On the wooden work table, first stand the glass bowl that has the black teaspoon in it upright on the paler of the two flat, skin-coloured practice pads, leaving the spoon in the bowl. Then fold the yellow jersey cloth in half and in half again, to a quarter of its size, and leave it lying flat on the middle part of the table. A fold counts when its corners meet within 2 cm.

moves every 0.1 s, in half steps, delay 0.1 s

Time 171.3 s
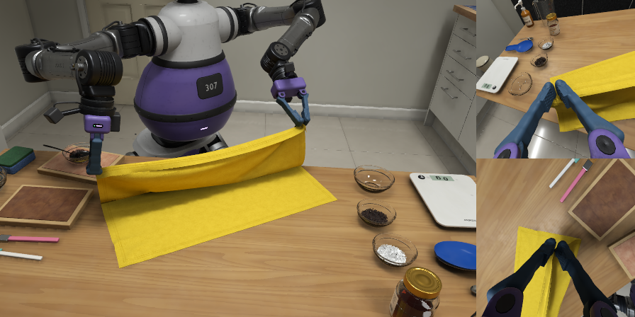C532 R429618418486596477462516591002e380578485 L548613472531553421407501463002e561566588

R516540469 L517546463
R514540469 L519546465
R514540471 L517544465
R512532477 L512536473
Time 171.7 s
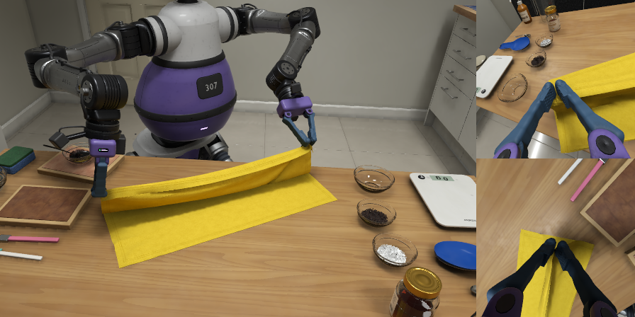C532 R432626411486596477462516591002e385580484 L551622465531553421407501463002e558573583

R507522483 L510524481
R505510492 L505510490
L500504498
hold
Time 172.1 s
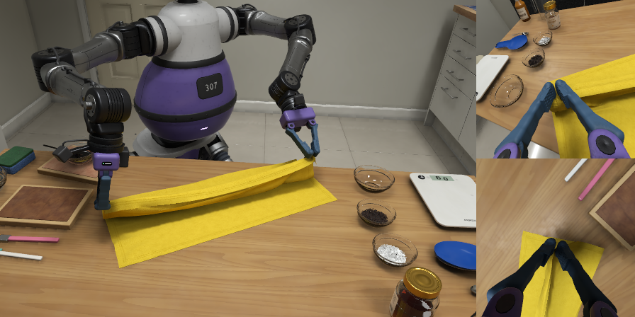C532 R434630409486596477462516591002e389581482 L553627461531553421407501463002e555578580

hold
hold
hold
hold
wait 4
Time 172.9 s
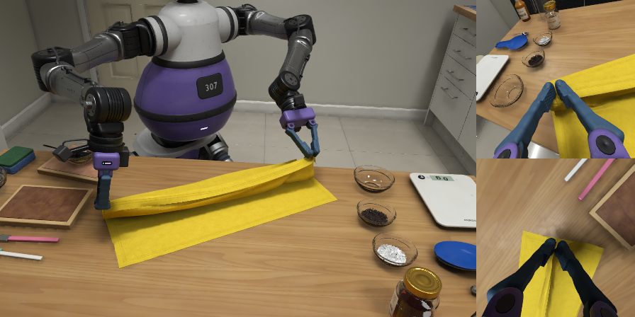C532 R434630409486596477462516591002e389581482 L553627461531553421407501463002e555578580

R503506492 L505506492498500500500
R507514485 L507514483496502500500
R512524477 L512524471492504497500
R514528471 L517528465490502495500
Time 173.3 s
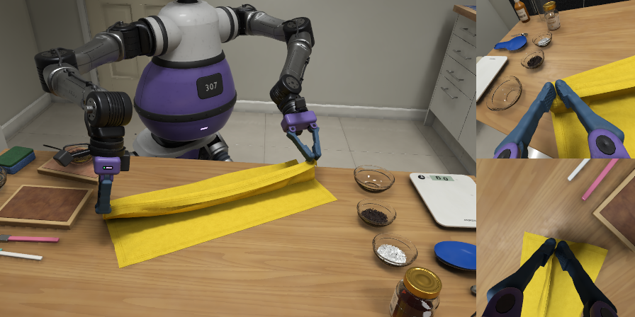C532 R435633406486596477462516591002e393582481 L555630458531550419406500465002e552582579

R514530469 L515530463490502495500
R514530469 L515530465490504497500
R512530475 L514530473492502497500
R510528479 L512530481494500498500
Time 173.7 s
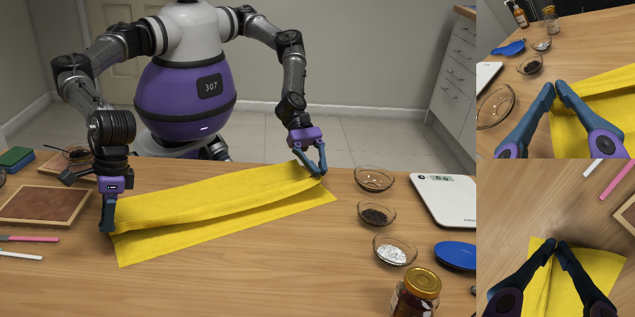C532 R438639400486596477462516591002e401584480 L558636451530545416406500466002e546589575

R505526484 L507528487
R503524490 L505526490
R501520490 L504524494
R501518492 L504524496
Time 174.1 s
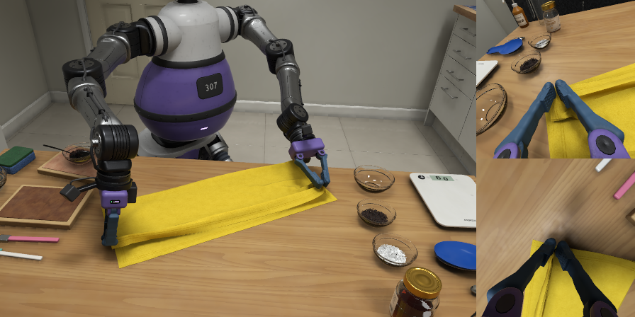C532 R439644397486596477462516591002e407587480 L559642448531543415406500466002e539597573

R500514496 L502520496
R500510496 L502512496
L500506498
hold
